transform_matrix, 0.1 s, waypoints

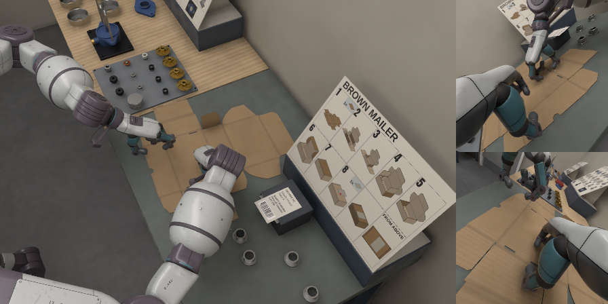R 765 -65 5, 1 0 -100, 7 100 0, 31, tips 24 23 135, 24 94 137, 9 55 93. L 647 66 61, 17 -6 -98, -93 32 -18, 29, tips 24 -24 133, 24 -93 135, 8 -54 93. Base. Camera 488 -785 1201, 26 53 -81, 90 -44 0
right matrix: -0.998 0.065 0.006 0.765 0.065 0.998 -0.004 -0.065 -0.007 -0.003 -1.000 0.005; gripper: 0.031; thumb: 0.024 0.023 0.135; index: 0.024 0.094 0.137; middle: 0.009 0.055 0.093
left matrix: -0.329 -0.929 0.167 0.647 -0.944 0.323 -0.060 0.066 0.002 -0.178 -0.984 0.061; gripper: 0.029; thumb: 0.024 -0.024 0.133; index: 0.024 -0.093 0.135; middle: 0.008 -0.054 0.093
base: 0.000 0.000 0.000

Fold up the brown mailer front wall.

right matrix: -0.998 0.061 0.002 0.763 0.061 0.997 -0.039 -0.067 -0.004 -0.038 -0.999 -0.011; gripper: 0.035; thumb: 0.024 0.023 0.134; index: 0.023 0.101 0.141; middle: 0.009 0.054 0.093
left matrix: -0.320 -0.933 0.162 0.638 -0.947 0.315 -0.058 0.070 0.003 -0.172 -0.985 0.044; gripper: 0.028
base: 0.000 -0.001 0.000
